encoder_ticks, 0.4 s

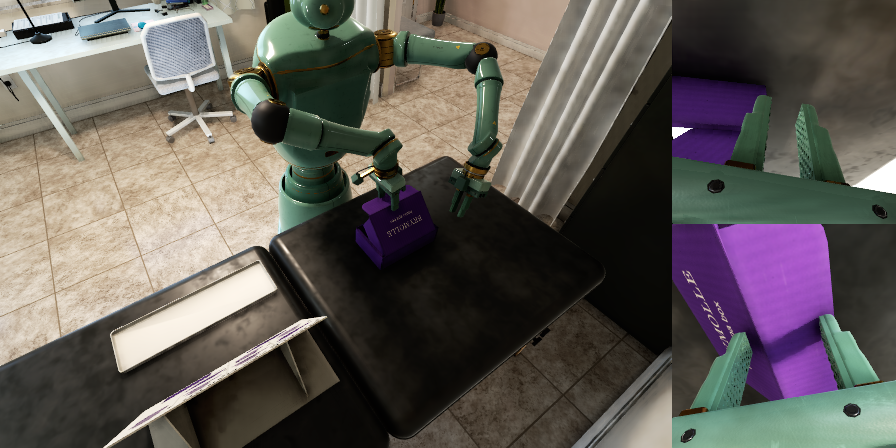R joints 121 16 -118 100 123 -65 4, 500 -17 828, 1 17 -99, -100 2 0, 55. L joints 113 36 -126 84 128 -46 -47, 612 175 768, 15 -37 -92, 99 -1 16, 22. Torso joints 200. Base. Camera 1070 -554 1578, -57 35 -74, 54 84 -2
3425,2231,706,3181,3443,1309,2099,55,3335,2456,615,3009,3509,1527,1513,22,200,0,0,2048

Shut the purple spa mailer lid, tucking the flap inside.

3424,2231,706,3181,3443,1309,2099,55,3147,2227,807,2563,3650,1252,1450,22,200,0,0,2048
